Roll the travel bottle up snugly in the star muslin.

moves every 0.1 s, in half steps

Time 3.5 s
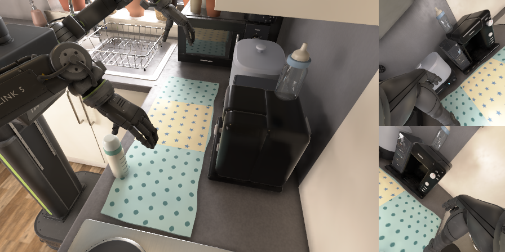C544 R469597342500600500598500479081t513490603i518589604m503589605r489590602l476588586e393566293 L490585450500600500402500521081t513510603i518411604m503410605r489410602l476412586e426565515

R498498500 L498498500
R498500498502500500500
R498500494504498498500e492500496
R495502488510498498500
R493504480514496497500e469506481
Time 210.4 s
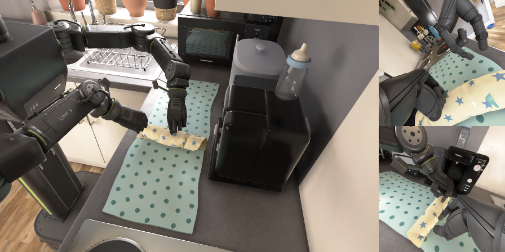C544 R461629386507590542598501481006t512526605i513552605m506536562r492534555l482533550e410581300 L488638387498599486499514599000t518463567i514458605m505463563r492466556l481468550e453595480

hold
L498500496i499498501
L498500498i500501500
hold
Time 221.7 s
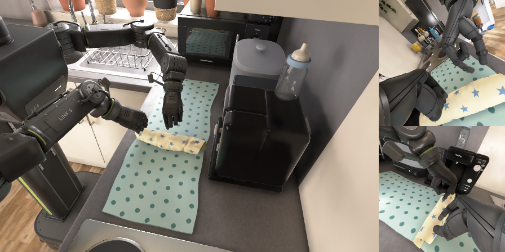C544 R461629386507590542598501481006t512526605i513552605m506536562r492534555l482533550e410581300 L484631387498599486499514599000t518463567i514459605m505463563r492466556l481468550e453591481

L499458528
L499464530e493482520
L499472528
L499482518
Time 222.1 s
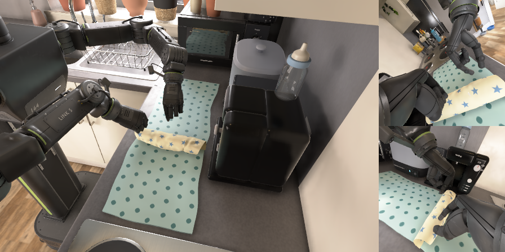C544 R461629386507590542598501481006t512526605i513552605m506536562r492534555l482533550e410581300 L485625391498599486499514599000t518463567i514460605m505463563r492466556l481468550e452588485

hold
hold
hold
hold
Lt500500502i500498501
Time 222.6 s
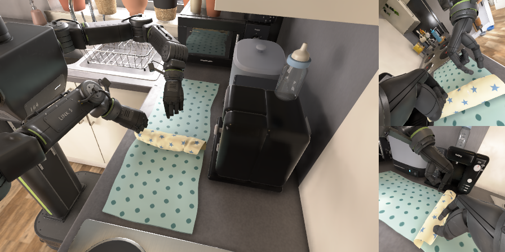C544 R461629386507590542598501481006t512526605i513552605m506536562r492534555l482533550e410580301 L485624392498599486499514599000t518463567i514459605m505463563r492466556l481468550e452588485

L498498500t499502515i499486503m500499509r500501504l500500501
Lt497516532i500470504m499491527r499500520l501502512
Lt496536533i501462501m498467539r498478541l499491532
Lt496543519i503466497m499450530r498448540l494464538
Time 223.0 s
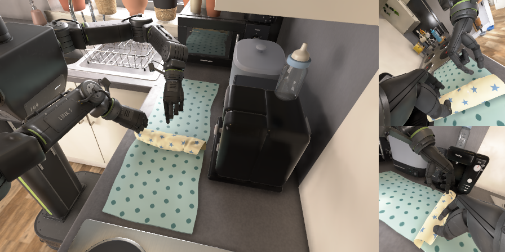C544 R461629386507590542598501481006t512526605i513552605m506536562r492534555l482533550e410580301 L485624392498599486499514599038t514486603i515427608m504444599r490457591l481466575e452588485

Lt498529506i503480497m499458514r499450523l494448522
Lt499515499i502488497r500467504l496456502
Lt500506499m500492499r500486498l500480496
Lt500504499i501497499l501493497
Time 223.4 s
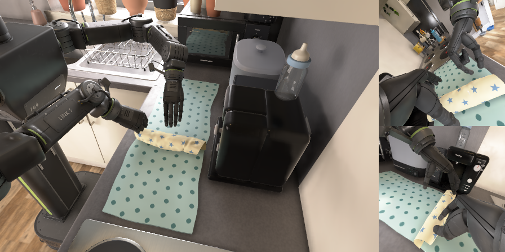C544 R461629386507590542598501481006t512526605i513552605m506536562r492534555l482533550e410580301 L485624392498599486499514599081t513509604i517411604m503411605r490412603l476415587e452588485

Lm500499500l501497499
R498496498t500495500i500506500 L496496502l500497499
R496492496t500489500i500511500 L496494506
R494486492t500484500i500516500 L492486510
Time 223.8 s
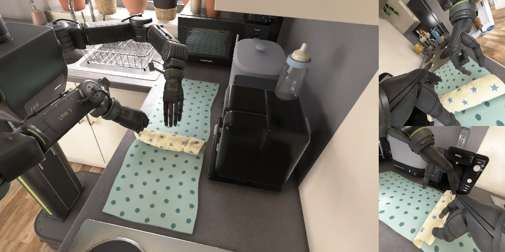C544 R461628386507590542598501481017t512519605i513560605m506536562r492534555l482533550e410580300 L485624392498599486499514599081t513511603i518411604m503410605r490410602l477414587e451588486

R491480486t500483500i500517500 L491476516
R489472478t500482500i500517500 L485468523
R487466469t500482499i500517499 L483462527
R484462465t500484498i500515498 L481458533
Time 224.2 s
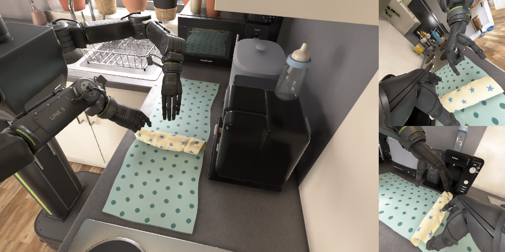C544 R460624382507590542598501481051t512497604i513583605m506536562r492534555l482533550e407579298 L483619395498599486499514599081t513511603i518411604m503410605r490410602l477414587e450586489

R484460461 L480456535
R484458461 L482458539
R486460461 L482464541
R486462461 L482470545
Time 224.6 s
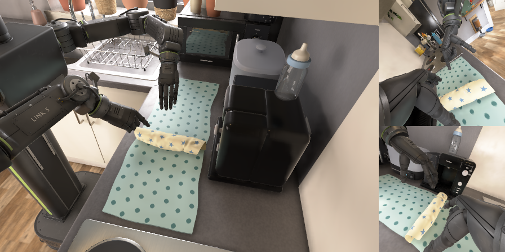C544 R458618376507590542598501481061t512489603i513589604m506536562r492534555l482533550e401577293 L481613401498599486499514599081t513511603i518411604m503410605r490410602l477414587e448584494

R488464460498500500500 L480472547500498502500
R486466461496500502500 L478472549500496502500e476486537
R484466459494500502500 L478472551500494500500
R484468455492500502500 L478474551500490500500
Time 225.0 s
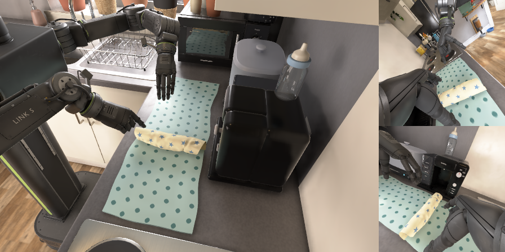C544 R456613370506591541598502481061t512489603i513589604m506536562r492534555l482533550e394575290 L478609409498599486497514599081t513511603i518411604m503410605r490410602l477414587e444583500

R484468451490500502500 L476474549500488500500
R486470449488500503500 L478476551500486500500
R488472449486500503500 L480478551502484500500
R488474449484500503500e467484489 L482480553500482500500
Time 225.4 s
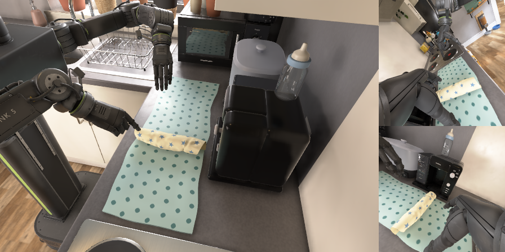C544 R454609362505593535598502481061t512489603i513589604m506536562r492534555l482533550e388574287 L475606416500599486490514599081t513511603i518411604m503410605r490410602l477414587e439581507

R488474451482500503500 L480482555500480502500
R486476453482500503500 L480484555500478502500
R486480457484500503500 L482486551500480502500
R486484463486500503500 L484490543500482500500
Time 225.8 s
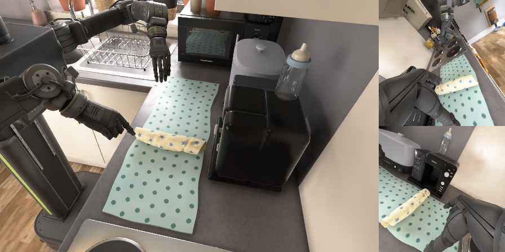C544 R452606355504596527598502480061t512489603i513589604m506536562r492534555l482533550e383572286 L473603425500599486479514597081t513511603i518411604m503410605r490410602l477414587e432581514

R489490470488500503500 L487494533500486500500
R493494480 L491496522
R495496488
hold
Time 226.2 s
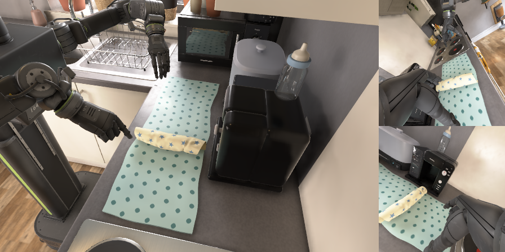C544 R451605351503597523598502481061t512489603i513589604m506536562r492534555l482533550e381572285 L472603428501599486474514596081t513511603i518411604m503410605r490410602l477414587e429582517

hold
hold
hold
hold
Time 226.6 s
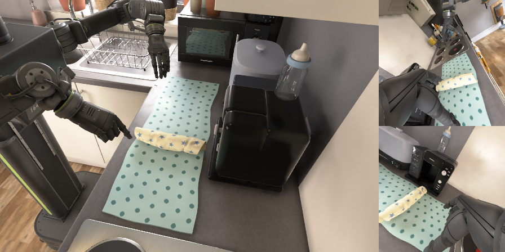C544 R451605351503597523598502480061t512489603i513589604m506536562r492534555l482533550e381572285 L472603428501599486474514596081t513511603i518411604m503410605r490410602l477414587e428582518

hold
hold
hold
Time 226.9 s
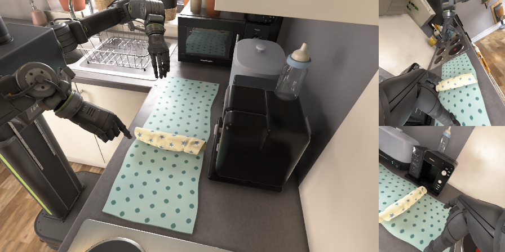C544 R451605351503597523598502480061t512489603i513589604m506536562r492534555l482533550e381572285 L472603428501599486474514596081t513511603i518411604m503410605r490410602l477414587e428582518

hold
hold
hold
hold
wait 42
done
